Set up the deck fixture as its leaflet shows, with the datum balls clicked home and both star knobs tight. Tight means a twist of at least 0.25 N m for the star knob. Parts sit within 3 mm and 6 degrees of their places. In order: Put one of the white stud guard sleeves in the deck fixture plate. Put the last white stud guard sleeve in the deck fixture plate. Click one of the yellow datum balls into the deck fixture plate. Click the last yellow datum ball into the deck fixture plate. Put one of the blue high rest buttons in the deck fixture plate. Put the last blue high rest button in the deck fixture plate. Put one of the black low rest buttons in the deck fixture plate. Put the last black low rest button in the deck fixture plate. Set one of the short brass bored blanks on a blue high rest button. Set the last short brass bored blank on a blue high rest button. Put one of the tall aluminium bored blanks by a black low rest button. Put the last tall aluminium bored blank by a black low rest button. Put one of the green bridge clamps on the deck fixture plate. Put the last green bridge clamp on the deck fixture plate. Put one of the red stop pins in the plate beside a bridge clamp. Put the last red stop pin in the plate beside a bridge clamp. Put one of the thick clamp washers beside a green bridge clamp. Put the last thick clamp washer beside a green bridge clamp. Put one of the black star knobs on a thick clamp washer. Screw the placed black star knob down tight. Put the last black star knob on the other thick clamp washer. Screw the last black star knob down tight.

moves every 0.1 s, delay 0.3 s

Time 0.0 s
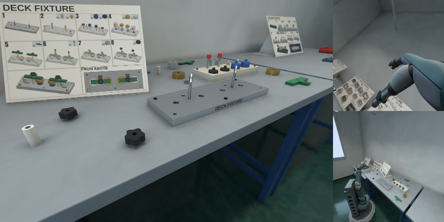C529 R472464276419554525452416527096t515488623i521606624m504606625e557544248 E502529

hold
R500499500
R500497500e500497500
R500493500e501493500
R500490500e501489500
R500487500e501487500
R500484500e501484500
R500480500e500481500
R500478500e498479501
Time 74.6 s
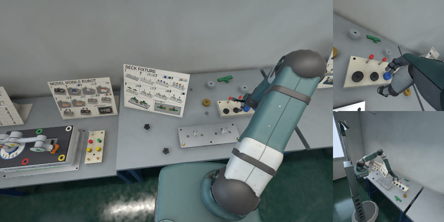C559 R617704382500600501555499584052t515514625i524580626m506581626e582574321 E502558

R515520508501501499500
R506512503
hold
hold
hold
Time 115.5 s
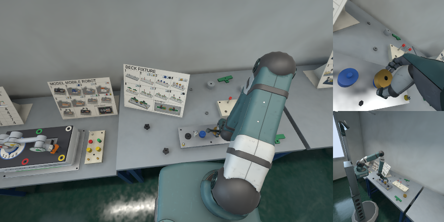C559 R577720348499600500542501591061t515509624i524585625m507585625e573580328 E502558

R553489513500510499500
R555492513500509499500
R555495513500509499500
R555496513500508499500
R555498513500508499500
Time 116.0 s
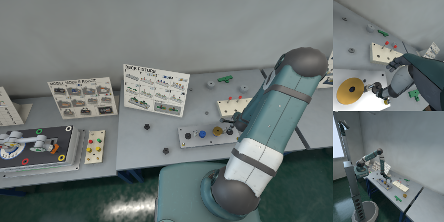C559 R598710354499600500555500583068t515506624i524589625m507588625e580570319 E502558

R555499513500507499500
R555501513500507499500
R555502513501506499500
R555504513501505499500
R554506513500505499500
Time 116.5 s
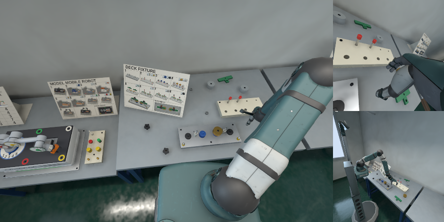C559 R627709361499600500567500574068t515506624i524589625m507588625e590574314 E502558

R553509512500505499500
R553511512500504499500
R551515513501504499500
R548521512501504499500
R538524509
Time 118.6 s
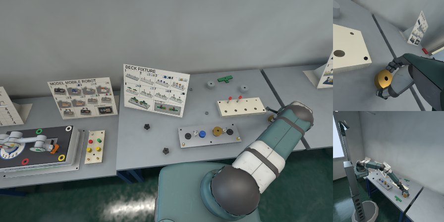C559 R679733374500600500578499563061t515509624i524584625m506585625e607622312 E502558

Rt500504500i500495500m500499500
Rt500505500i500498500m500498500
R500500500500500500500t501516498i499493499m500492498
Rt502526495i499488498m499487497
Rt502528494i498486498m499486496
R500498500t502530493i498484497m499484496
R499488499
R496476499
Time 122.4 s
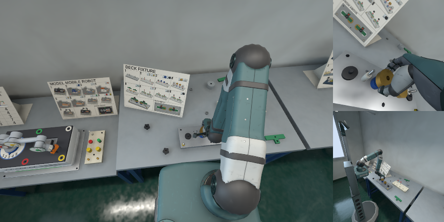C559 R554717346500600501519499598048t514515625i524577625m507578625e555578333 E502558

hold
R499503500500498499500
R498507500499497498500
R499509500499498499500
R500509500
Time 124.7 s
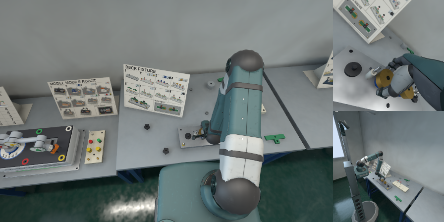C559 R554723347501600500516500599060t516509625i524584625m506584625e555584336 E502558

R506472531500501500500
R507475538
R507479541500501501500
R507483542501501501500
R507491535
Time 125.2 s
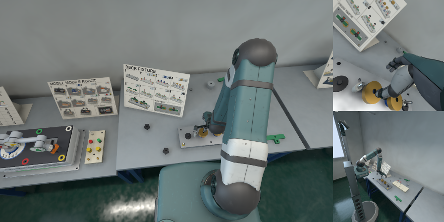C559 R556711356501600500517500599068t516505625i524588625m506588625e554571330 E502558

R505501524501501500500
R503505513
R501503505
R500501501500500500500
hold
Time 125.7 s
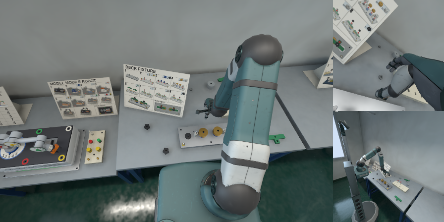C559 R559706374500600501519499598069t516505625i524589625m506589625e554567327 E502558

hold
B500500495
B500500483
B500500467
R501500500 B500500451
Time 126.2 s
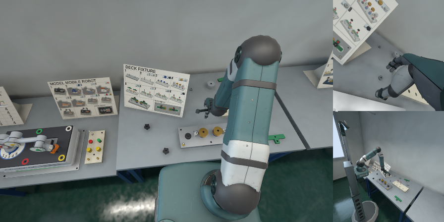C559 R559707375500600501519499598069t516505625i524589625m506589625e554568327 E502558

R502500500 B500500440
B500500434
B500500434
B500500439
B500500448
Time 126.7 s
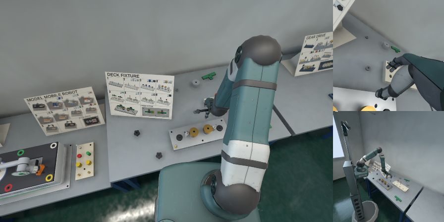C559 R560707374500600501519499598069t516505625i524589625m506589625e552568328 E502558

B500500462
B500500479
R499500500 B504500494
B516500501
R499500501 B532500502
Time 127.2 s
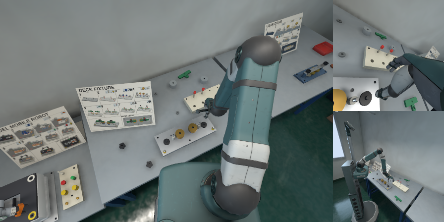C559 R559707374500600501519499598069t516505625i524589625m506589625e553568328 E502558

B544500501
B547500501
B540500501
B526500500
hold
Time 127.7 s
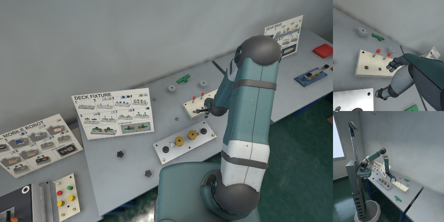C559 R559707374500600501519499598069t516505625i524589625m506589625e554568324 E502558

hold
hold
hold
hold
hold
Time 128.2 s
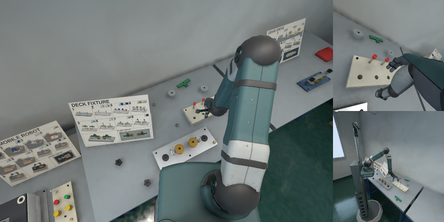C559 R559706375500600501519499598069t516505625i524589625m506589625e554568328 E502558

hold
R501495509
R503491521
R506494536
R508499548
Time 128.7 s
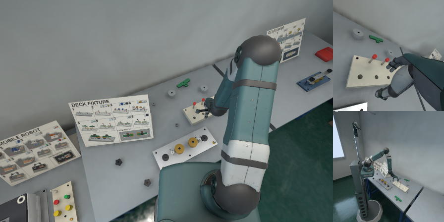C559 R559706375500600501519499598069t516505625i524589625m506589625e554568328 E502558

R509505554
R508508555
R508510555
R509511554
R509514554
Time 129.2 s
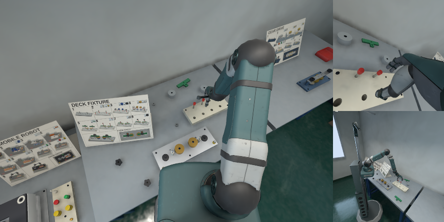C559 R563706398500600500518500598069t516505625i524589625m506589625e554572330 E502558

R508516554
R508518552
R508520547
R506521535
R503518522
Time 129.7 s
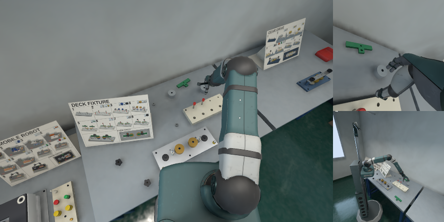C559 R568713427500600500518500598069t516505625i524589625m506589625e556592339 E502558

R501511510
hold
hold
hold
hold
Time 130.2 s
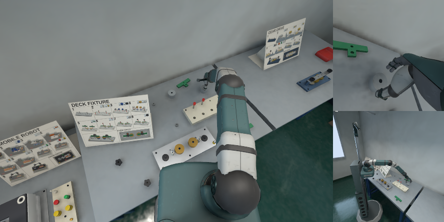C559 R570721440500600500518500598069t516505625i524589625m506589625e556615342 E502558

hold
R500506500
R500513500
R500519500
R500520500t500505500i500494500m500495500
R500517499
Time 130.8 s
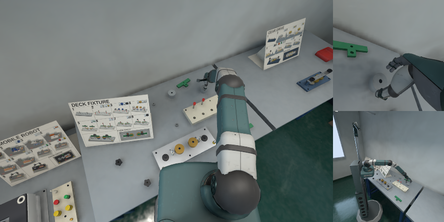C559 R570722440500600501518499598069t516505625i524589625m506589625e556616342 E502558

R500512500i500494500m500495500
Rt499504500i500495500m500495500
Rt499504500i500495500m500495500
Ri500495500m500495500
Rt500504500i500495500m500495500
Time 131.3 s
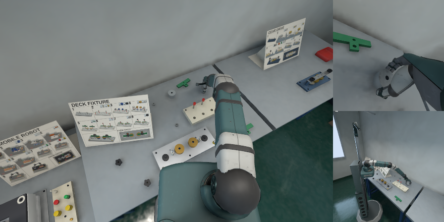C559 R570731440500600501518499598059t516509625i524583625m506584625e556625342 E502558

Rt500499500i500501500m500495500
Rt501510499i500496500m500496499
Rt502521497i499491499m500492498
Rt502531494i499486498m500488496
R500500500t502529494
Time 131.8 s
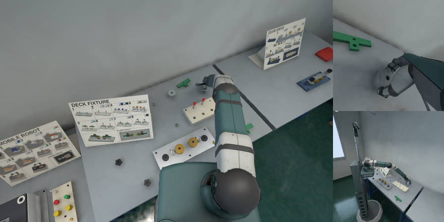C559 R570731440500600501518499598052t515511625i524579625m506578626e556625342 E502558

Rt502530493i499484497m500485496
hold
R500500501500499500500
Ri498484497
R500500500500500500500
hold
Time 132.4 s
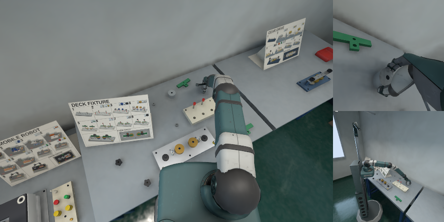C559 R570731440500600501518499598048t515514624i525578625m507577625e556625342 E502558

R500500500
R500494499
R499483498
R499470493
R498459481
R497457469
R495462459
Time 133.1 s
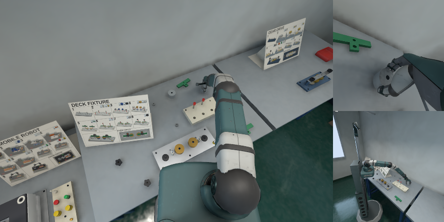C559 R570728440500600501518499598048t515514624i524578625m507577625e556622342 E502558

R494470452
R494477448
R494482446499501500500
R494486445
R493489445
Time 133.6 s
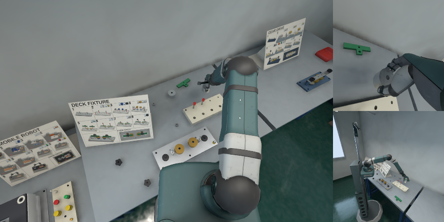C559 R568709423500600502518498598048t515514624i524578625m507577625e556589338 E502558

R493492444499501500500
R494496443
R494499443
R493501444499501500500
R493503444
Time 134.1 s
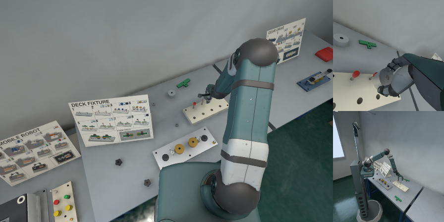C559 R564702394500600502519498598048t515514624i524578625m507577625e555570328 E502558

R493507444499501500500
R494511445499502501500
R494517448
R494523451499501500500
R496526462
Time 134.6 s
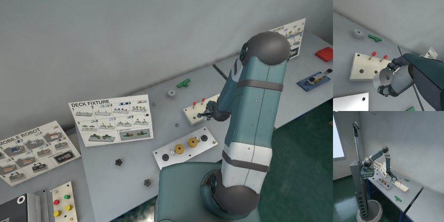C559 R560703364501600502521498598048t515514624i524578625m507577625e555564324 E502558

R498525478
R499518490
R500508497
R500501499t504530493
hold
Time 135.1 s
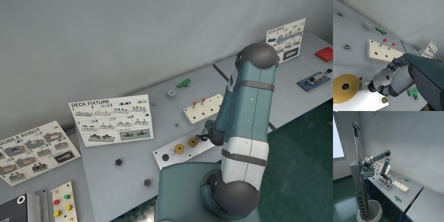C559 R557715342501600501523499597048t515514624i524578625m507577625e558577332 E502558

hold
hold
hold
hold
R501504500500501501500
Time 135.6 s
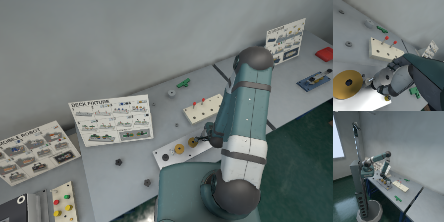C559 R557717341500600501523499597048t516514625i524578625m507577625e559579333 E502558

R502508501499502501500
R502510501
R501510500500501500500t501530493
R500509499
R500507500
R500504500
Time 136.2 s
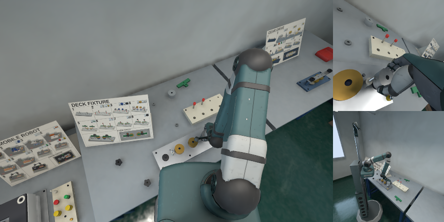C559 R557720341499600500524500597048t517514625i524578625m507577625e559582334 E502558

hold
R500500500500500500500
hold
R500501500t501523496i498488498m500489497
Rt500508499i499496499m500496499
Rt500499500i500501500m500501500
Rt500497500i500503500m500503500
Rt500496500i500505500m500505500
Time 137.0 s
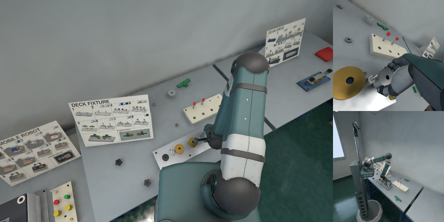C559 R557723341499600500525500597050t516513624i524578625m507578625e560586336 E502558

Rt500496500i500506500m500506500
Rt500498500i500503500m500504500
Rt499500500m500501500
R500498501t499499500i500502500m500502500
R500491501
R498484503500499500500t500496500i500504500m500504500
R492483514500496500500
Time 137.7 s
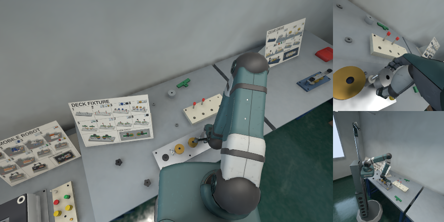C559 R557724341499600500525500597060t516509625i524584625m507584625e560586336 E502558

R485486527500493500500
R479490537500492500500
R476493543500491500500
R474495545500491500500
R473496545500492500500
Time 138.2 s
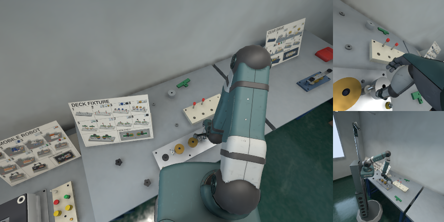C559 R554717347499600500520500598067t515505625i524588625m507588625e555578333 E502558

R474497545501493500500
R474498546501493500500
R473499546500494500500
R473500545500494500500
R474500544501495500500
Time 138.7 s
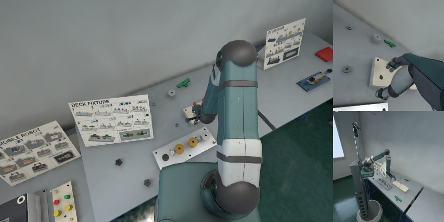C559 R541714371500600500504500600068t515505625i524588625m507588625e544574333 E502558

R474501545501495500500
R473502545501496500500
R474503544501496500500
R474503545501496500500
R475504544501497500500
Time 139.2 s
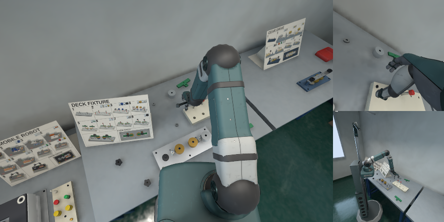C559 R528715396500600500493500600068t515505625i524588625m507588625e536580336 E502558

R475507543501497500500
R477509540501497500500
R483511530501498500500
R489511519
R495507508
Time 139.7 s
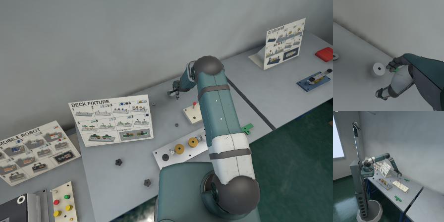C559 R515717420500600500486500599068t515505625i524588625m507588625e530594340 E502558

R499502502501500500500
hold
hold
hold
R500507499
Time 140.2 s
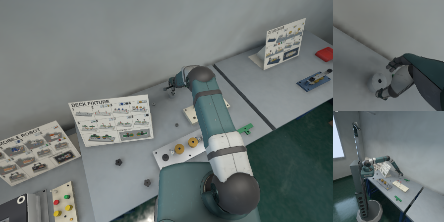C559 R509721429500600501484499599068t515505625i524588625m507588625e527604342 E502558

R499514499
R499519499
R499519499t500505500i500494500m500495500
R499516499
R500511500t500505500i500494500m500495500
